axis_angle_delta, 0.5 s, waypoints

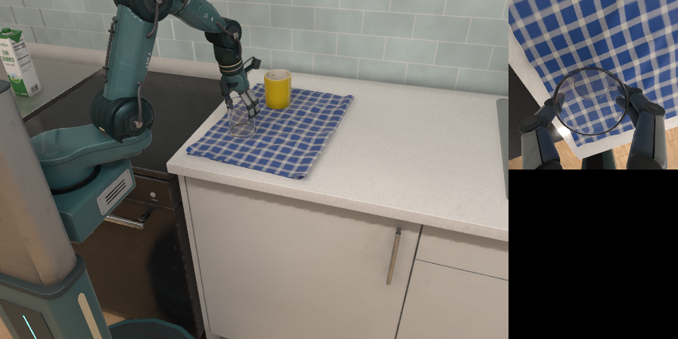R 466 -235 133, 18 -8 -98, -39 -92 0, 70, tips 0 -46 122, 10 38 123, -10 38 123. Camera -503 -665 699, 75 31 -58, 36 -93 -4

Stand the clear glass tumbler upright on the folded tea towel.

position: 0.0 0.0 0.0; rotation: 0.84 0.54 -0.01 0.2; gripper: 7.1; thumb: 0.0 -0.2 0.0; index: 0.0 0.2 0.0; middle: 0.0 0.2 0.0
